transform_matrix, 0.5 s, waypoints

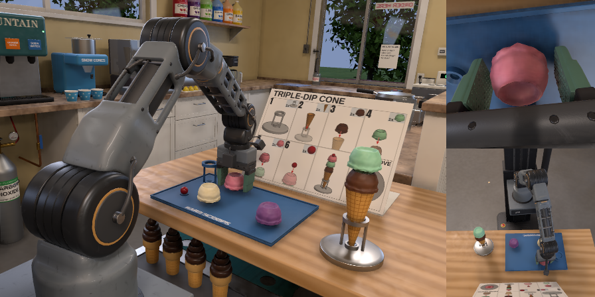R 577 59 26, 0 0 -100, 0 -100 0, 70. Base. Camera -215 -395 374, 82 51 -26, 54 -84 4
matrix: 1.000 -0.002 -0.002 0.577 -0.002 -1.000 -0.003 0.059 -0.002 0.003 -1.000 0.026; gripper: 0.070
base: 0.000 0.000 0.000

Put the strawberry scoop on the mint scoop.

matrix: 1.000 0.000 0.000 0.577 0.000 -1.000 0.000 0.059 0.000 0.000 -1.000 0.024; gripper: 0.067
